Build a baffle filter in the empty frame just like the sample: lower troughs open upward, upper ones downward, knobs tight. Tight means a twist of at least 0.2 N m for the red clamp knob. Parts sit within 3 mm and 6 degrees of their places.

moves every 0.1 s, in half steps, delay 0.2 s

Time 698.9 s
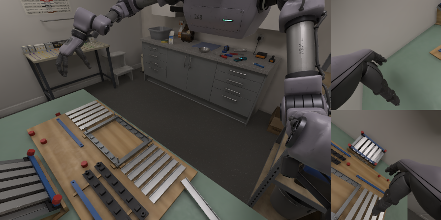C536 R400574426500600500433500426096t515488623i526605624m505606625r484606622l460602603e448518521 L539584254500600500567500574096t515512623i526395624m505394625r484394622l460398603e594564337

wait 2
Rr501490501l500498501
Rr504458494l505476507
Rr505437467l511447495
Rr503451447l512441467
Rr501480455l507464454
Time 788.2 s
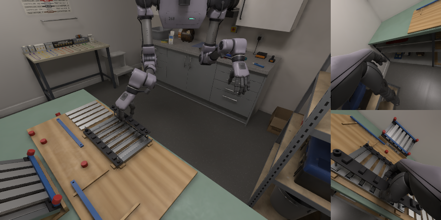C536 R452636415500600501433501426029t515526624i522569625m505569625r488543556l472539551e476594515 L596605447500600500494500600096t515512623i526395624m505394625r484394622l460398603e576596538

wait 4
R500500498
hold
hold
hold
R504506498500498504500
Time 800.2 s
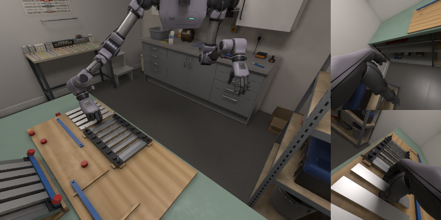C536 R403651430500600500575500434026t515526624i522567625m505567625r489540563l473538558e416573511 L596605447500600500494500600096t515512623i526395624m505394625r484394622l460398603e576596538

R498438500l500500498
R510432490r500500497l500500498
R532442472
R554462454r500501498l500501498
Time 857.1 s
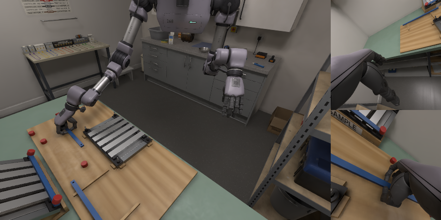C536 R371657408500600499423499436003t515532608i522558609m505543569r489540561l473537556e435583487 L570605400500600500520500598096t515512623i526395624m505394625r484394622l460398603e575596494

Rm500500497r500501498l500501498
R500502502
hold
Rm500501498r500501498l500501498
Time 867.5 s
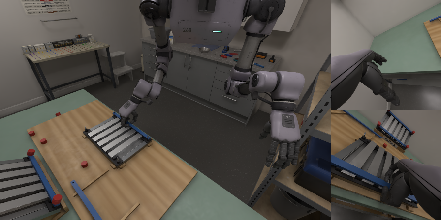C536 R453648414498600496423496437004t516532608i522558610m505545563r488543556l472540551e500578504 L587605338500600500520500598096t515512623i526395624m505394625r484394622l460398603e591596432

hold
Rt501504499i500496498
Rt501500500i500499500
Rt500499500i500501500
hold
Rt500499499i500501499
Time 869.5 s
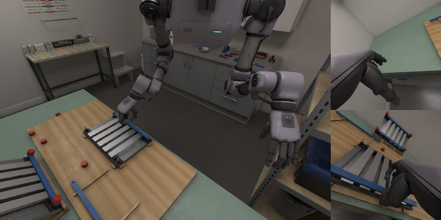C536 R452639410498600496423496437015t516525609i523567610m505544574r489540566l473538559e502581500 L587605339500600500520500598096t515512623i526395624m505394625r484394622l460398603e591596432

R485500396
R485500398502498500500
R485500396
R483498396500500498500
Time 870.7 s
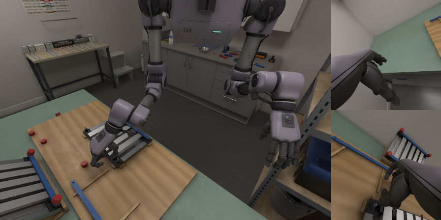C536 R443638346499600499423499436015t516525609i523567610m505544574r489540566l473538559e490595439 L587605338500600500520500598096t515512623i526395624m505394625r484394622l460398603e591596432

R485498396
R485506404500498500500
R487518418
R492530444
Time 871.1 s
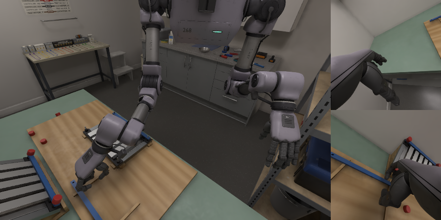C536 R439637321500600500423500436015t516525609i523567610m505544574r489540566l473538559e483585411 L587605339500600500520500598096t515512623i526395624m505394625r484394622l460398603e591596432

R498540476
R500534498
R500520504
R500506500
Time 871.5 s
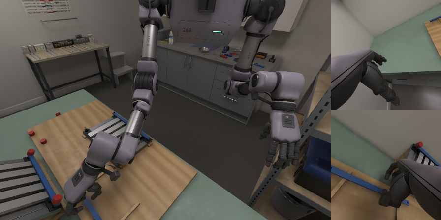C536 R438643310500600500423500436015t516525609i523567610m505544574r489540566l473538559e481579403 L587605338500600500520500598096t515512623i526395624m505394625r484394622l460398603e591596432

hold
hold
hold
R500516500500500498500
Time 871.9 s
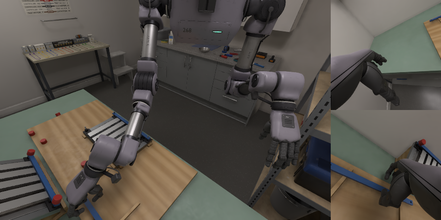C536 R438645311500600500423500436015t516525609i523567610m505544574r489540566l473538559e481579403 L587605338500600500520500598096t515512623i526395624m505394625r484394622l460398603e591596432

R502532498
R500536498
R500528500
R500522502
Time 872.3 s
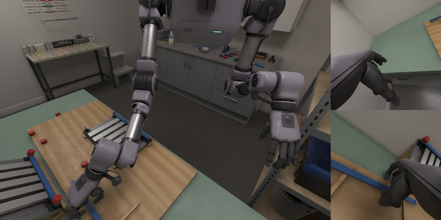C536 R438651310500600500423500436015t516525609i523567610m505544574r489540566l473538559e480577400 L587605338500600500520500598096t515512623i526395624m505394625r484394622l460398603e591596432

R502516500
hold
R500502500
hold
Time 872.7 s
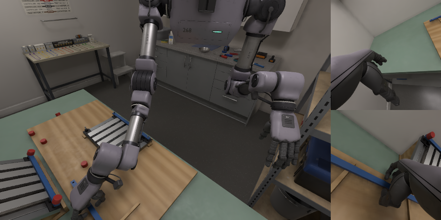C536 R438654310500600500423500436015t516525609i523567610m505544574r489540566l473538559e480576399 L587605338500600500520500598096t515512623i526395624m505394625r484394622l460398603e591596432

hold
Rt500501500i500498500
Rt500505500i500495500
Ri500495500
Ri500495500
Ri500495500
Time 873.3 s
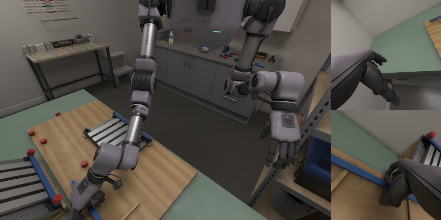C536 R438654311500600500423500436011t516528609i522564610m505544574r489540566l473538559e480576399 L587605338500600500520500598096t515512623i526395624m505394625r484394622l460398603e591596432

Rt500502500i500495500
Rt500502500i500495500
Rt500499499i500499499
Rt500502498i500497497m500500499r500500499l500500499
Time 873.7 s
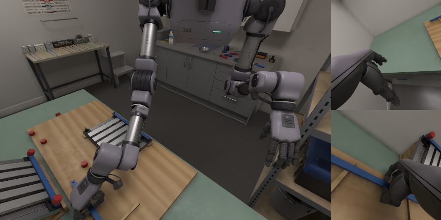C536 R438654311500600500423500436005t516531609i522558610m505544574r489540566l473538559e479576399 L587605338500600500520500598096t515512623i526395624m505394625r484394622l460398603e591596432

Rt501506497i500494496m500500497r500500497l500500497
Rt501508497i500493496
Rm500500497r500500497l500500498
R500496500t501508497i499492497m500500497r500500497l500500498
R500480500m500500497l500500498
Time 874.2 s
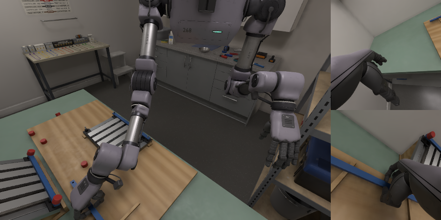C536 R438654311500600500423500436004t516531608i522557609m505544571r489540563l473538557e480576399 L587605339500600500520500598096t515512623i526395624m505394625r484394622l460398603e591596432

R500460500t501508497m500500497r500500497l500500498
R498436502
R496422510m500500497r500501497l500501498
R490438544
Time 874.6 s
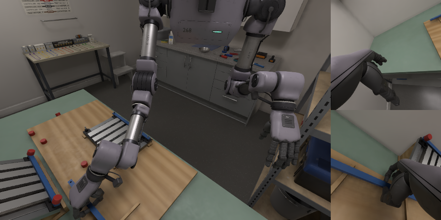C536 R438648311500600500423500436004t515532608i522557610m505544567r489540559l473538554e481579403 L587605339500600500520500598096t515512623i526395624m505394625r484394622l460398603e591596432

R483468582i499492495m500500497l500501498
R479492604m500501498r500501499
R479498604
R477500606t502508497m500501499r500501499l500501499
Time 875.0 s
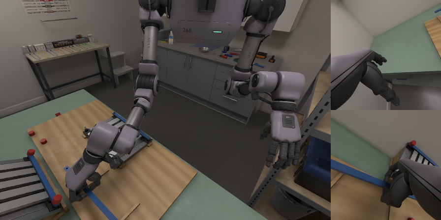C536 R436637323500600499423500436004t515532608i522557610m505544564r488541557l472539552e481588419 L587605339500600500520500598096t515512623i526395624m505394625r484394622l460398603e591596432

R477502606
R477502604
R477500606
R477500608
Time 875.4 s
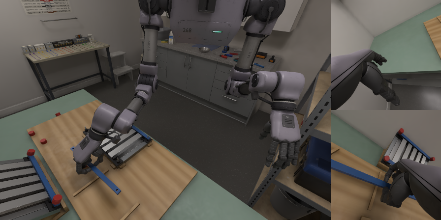C536 R432637343500600499423500436005t515532608i522557610m505545563r488542556l472540551e479594435 L587605339500600500520500598096t515512623i526395624m505394625r484394622l460398603e591596432

R479500602
R481500594
R481502584
R484506564
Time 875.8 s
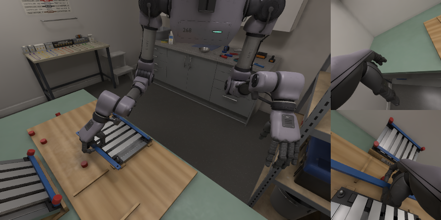C536 R426637369500600499423500436005t515532608i522557610m505545563r488542556l472540551e470593465 L587605339500600500520500598096t515512623i526395624m505394625r484394622l460398603e591596432

R490510542
R496510518
R500506504
hold
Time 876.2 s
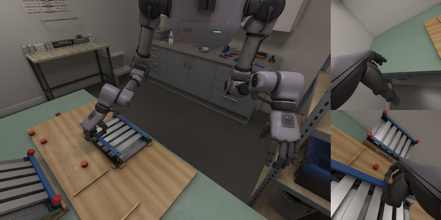C536 R424639381500600500423500436005t515532608i522557610m505545563r488542556l472540551e466590475 L587605339500600500520500598096t515512623i526395624m505394625r484394622l460398603e591596432

hold
hold
R500502500500508508500
R502506500500514514500
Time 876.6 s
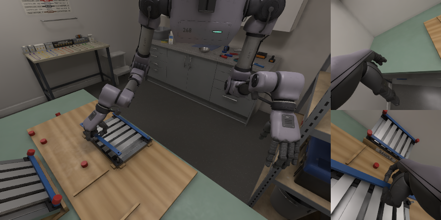C536 R424639381500600500423500436005t515532608i522557610m505545563r488542556l472540551e466590476 L587605338500600500520500598096t515512623i526395624m505394625r484394622l460398603e591596432

R506510500502510510500
R502508500
R498506498
hold
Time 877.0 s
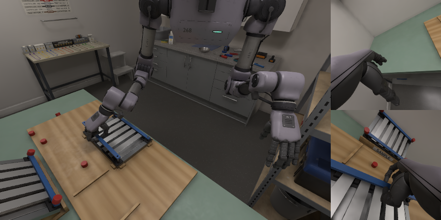C536 R424641381494600501419495441005t515532608i522557610m505545563r488542556l472540551e472592474 L587605338500600500520500598096t515512623i526395624m505394625r484394622l460398603e591596432

R502502500
R502502502
R500502502
R498502502
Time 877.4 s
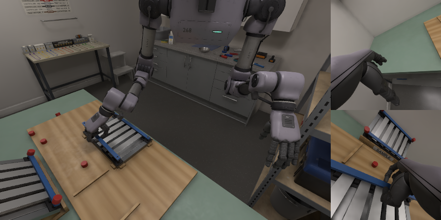C536 R424642381494600501419495441005t515532608i522557610m505545563r488542556l472540551e472592473 L587605338500600500520500598096t515512623i526395624m505394625r484394622l460398603e591596432

R498502500
R498502500
hold
R500502500
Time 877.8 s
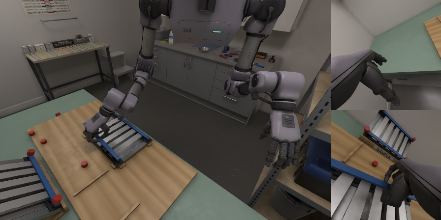C536 R424642381494600501419495441005t515531608i522557610m505545563r488542556l472540551e472592473 L587605338500600500520500598096t515512623i526395624m505394625r484394622l460398603e591596432

hold
Rt503508497r500501500
hold
hold
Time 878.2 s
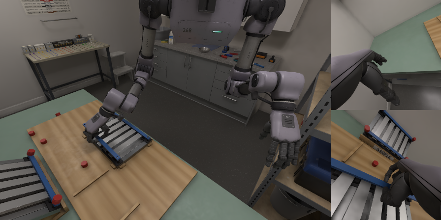C536 R424643381494600501419495441005t515531608i522557610m505545563r488542556l472540551e472592473 L587605339500600500520500598096t515512623i526395624m505394625r484394622l460398603e591596432

R500502500
R500504498
R500506498502498502500
R500506498500498502500
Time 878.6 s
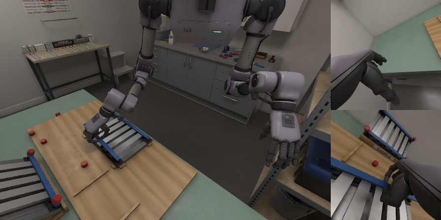C536 R424643381494600501419495441005t516531608i522557610m505545563r488543556l472540551e472592473 L587605339500600500520500598096t515512623i526395624m505394625r484394622l460398603e591596432

R500506498
R496504502
R498502502
R502502500500502498500
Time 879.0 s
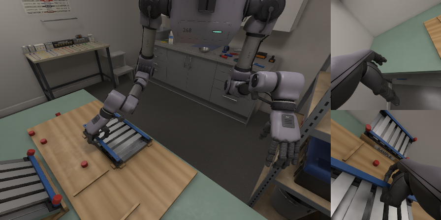C536 R424645381493600501420495440005t516531608i522557610m505545563r488543556l472540551e472592473 L587605338500600500520500598096t515512623i526395624m505394625r484394622l460398603e591596432

R502504500
R498504500500500500500
R498502502500498500500
R500504502498500498500
